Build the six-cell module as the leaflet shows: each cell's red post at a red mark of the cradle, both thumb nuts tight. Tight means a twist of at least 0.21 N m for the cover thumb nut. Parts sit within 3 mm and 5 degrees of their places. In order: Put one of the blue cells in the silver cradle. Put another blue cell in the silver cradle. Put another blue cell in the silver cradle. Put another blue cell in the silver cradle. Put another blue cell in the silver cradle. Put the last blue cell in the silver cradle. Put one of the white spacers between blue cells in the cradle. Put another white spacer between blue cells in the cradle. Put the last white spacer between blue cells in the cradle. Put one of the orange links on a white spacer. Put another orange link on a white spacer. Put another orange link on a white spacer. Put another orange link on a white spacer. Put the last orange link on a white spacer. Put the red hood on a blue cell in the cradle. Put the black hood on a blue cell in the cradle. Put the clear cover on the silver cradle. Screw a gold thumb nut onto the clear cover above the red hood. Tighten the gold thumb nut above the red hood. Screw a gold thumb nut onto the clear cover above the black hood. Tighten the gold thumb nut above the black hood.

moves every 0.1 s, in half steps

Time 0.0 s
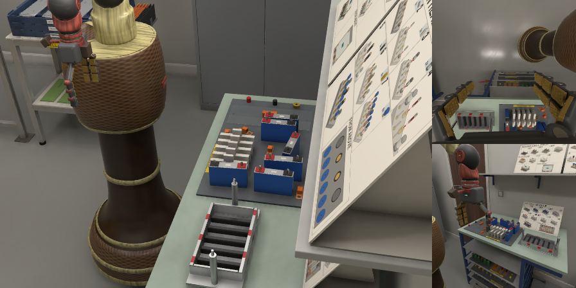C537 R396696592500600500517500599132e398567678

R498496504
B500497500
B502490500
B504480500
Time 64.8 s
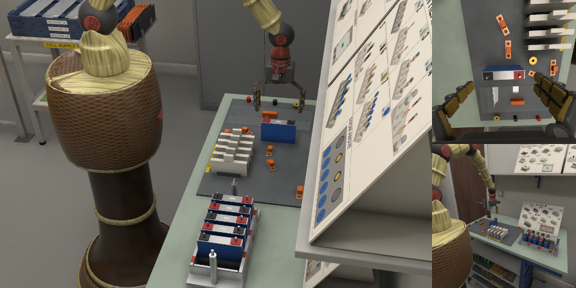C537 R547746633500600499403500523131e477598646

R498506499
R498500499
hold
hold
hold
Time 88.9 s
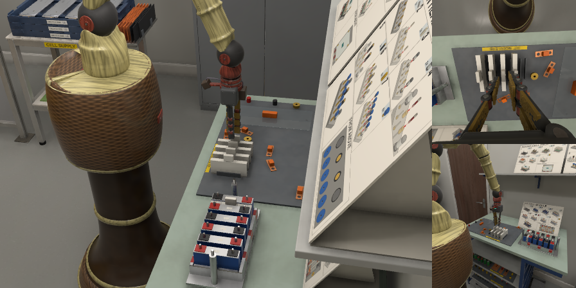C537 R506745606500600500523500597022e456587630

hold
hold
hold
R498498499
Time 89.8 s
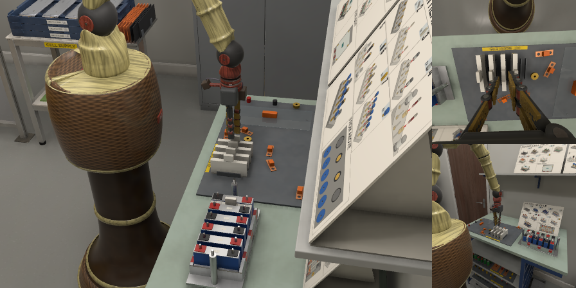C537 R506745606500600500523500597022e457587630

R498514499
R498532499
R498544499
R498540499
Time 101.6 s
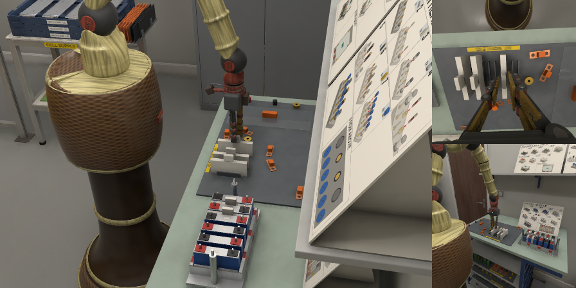C537 R508755614499600500523500597022e464593632

R497496501
R500496500498500499478
hold
hold
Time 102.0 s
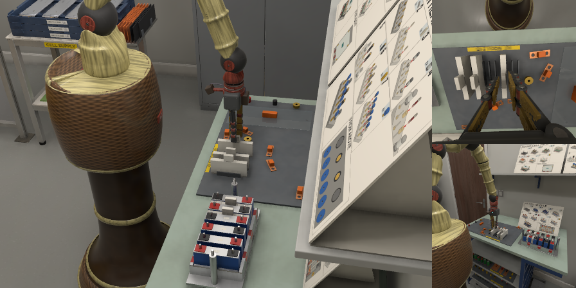C537 R508755614500600499523501597022e464593632

hold
hold
hold
hold
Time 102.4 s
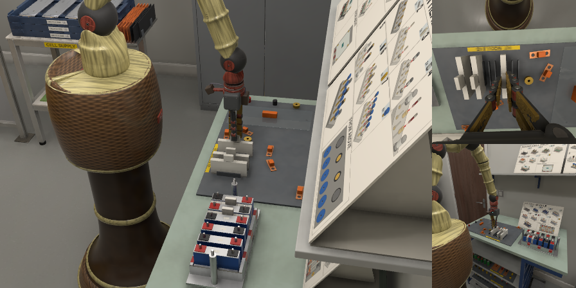C537 R508755614500600499523501597010e464593632

hold
hold
hold
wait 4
R496496500
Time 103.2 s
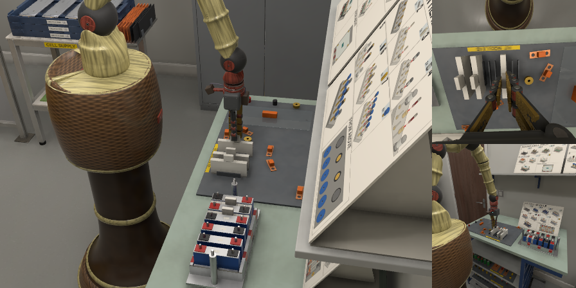C537 R508755614500600499523501597009e464593632

hold
hold
hold
R497484501
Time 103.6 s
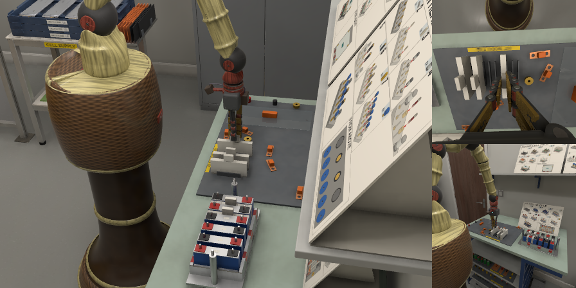C537 R508755614500600499523501597009e464593632

R498466499
R500428496
R497396488
R495376465
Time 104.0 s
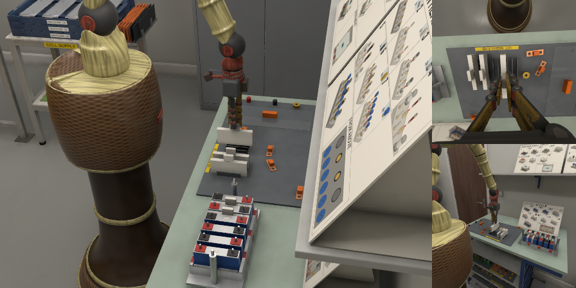C537 R508739612501600499523501597009e456584635

R491378440502500501500
R490400408
R488426383
R486460367
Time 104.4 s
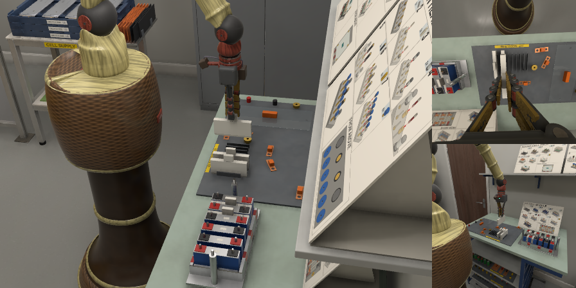C537 R506720593501600500523499597009e445576632

R485482360
R483496359
R483498359
R481498359
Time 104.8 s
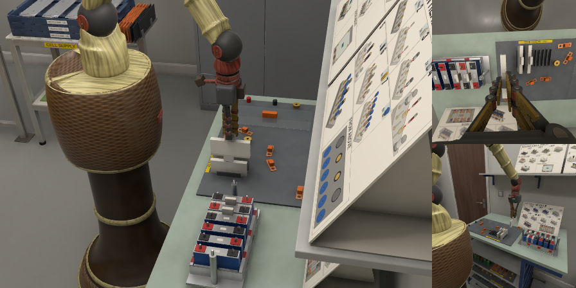C537 R503720564500600501523499597009e445580618

R481498359
R483498359
R485498360
R484498362
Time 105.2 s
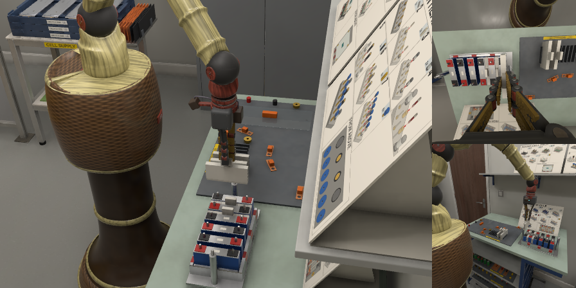C537 R500720535500600501523499597009e446588602

R484500366
R485510384
R487522409
R491540446
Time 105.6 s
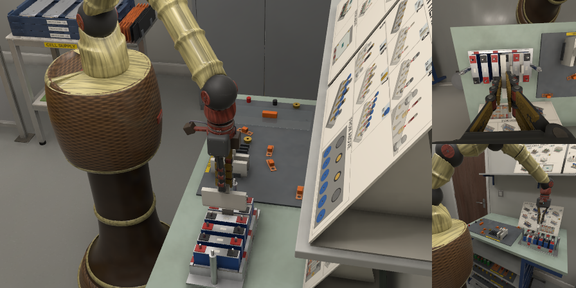C537 R498723512500600501523499597009e447599588

R494550478
R497544497
R498526504
hold
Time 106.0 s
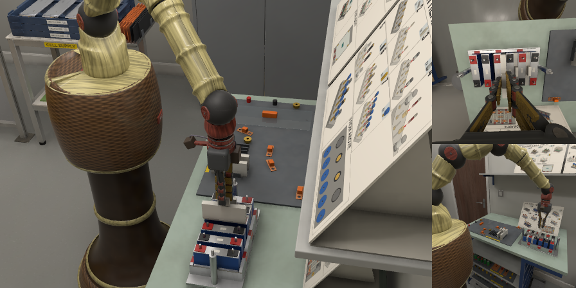C537 R498731511500600500523500597009e448604585

R497500503
hold
R497498501
hold
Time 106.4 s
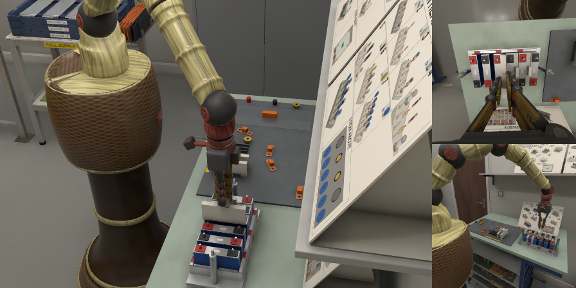C537 R497732511500600500523500597009e448605584

hold
R499496506
hold
hold
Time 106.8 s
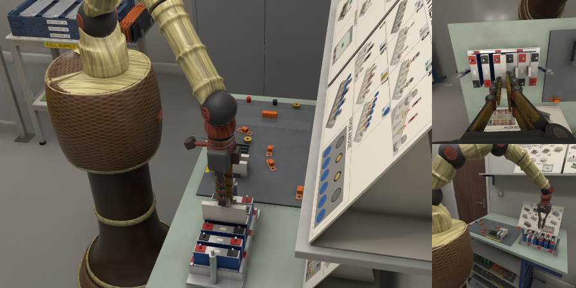C537 R498732511500600500523500597009e448604585

hold
R497500503
R497506503
R498518505
R498528504
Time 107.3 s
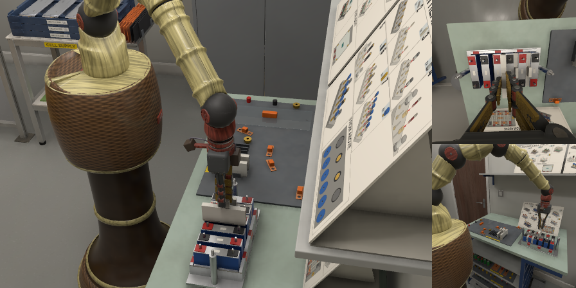C537 R497734511500600500523500597009e449606584

R498536504
R499536502
R498538504
R497538503
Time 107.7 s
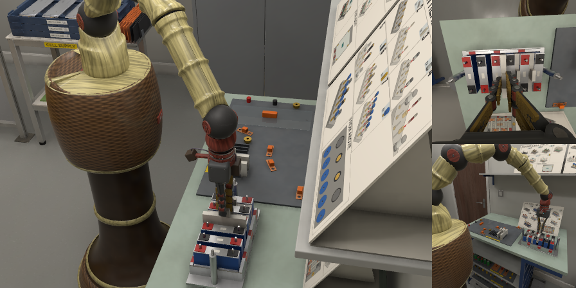C537 R497742511500600500523500597009e450610582

R497536503
R498532504
R498522504
R498510504
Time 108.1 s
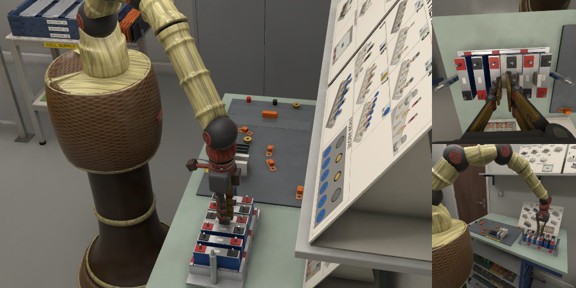C537 R497750511500600500523500597009e452615580

R498500504
hold
hold
R497500503501500498513
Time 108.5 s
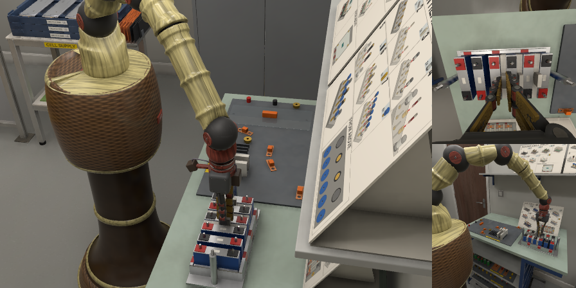C537 R498750511500600499523501597009e452615580

hold
hold
R498500504500500500500
hold
